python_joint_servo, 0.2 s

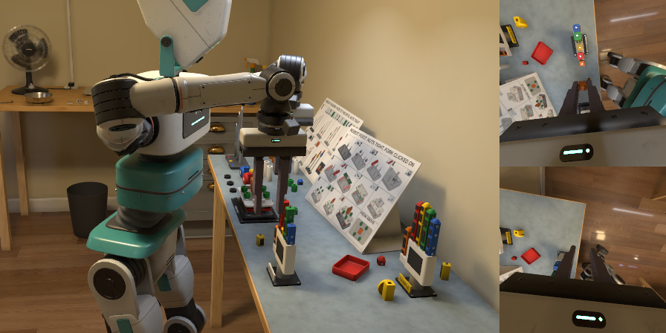R joints 138 57 -123 100 -65 95 100, 431 -331 1118, 0 0 -100, -90 -44 0, 36. L joints 106 3 -81 82 -74 102 18, 401 -50 1112, -1 1 -100, -90 -43 1, 21. Torso joints 390. Base. Camera 640 -1334 1553, -23 92 -32, 96 26 5
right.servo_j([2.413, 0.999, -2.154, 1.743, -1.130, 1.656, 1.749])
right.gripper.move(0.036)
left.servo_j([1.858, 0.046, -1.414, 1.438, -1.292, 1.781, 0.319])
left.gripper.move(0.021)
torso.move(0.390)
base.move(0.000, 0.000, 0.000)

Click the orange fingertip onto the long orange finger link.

right.servo_j([2.411, 0.996, -2.153, 1.741, -1.128, 1.656, 1.751])
left.servo_j([1.805, -0.020, -1.463, 1.384, -1.357, 1.711, 0.306])
left.gripper.move(0.000)
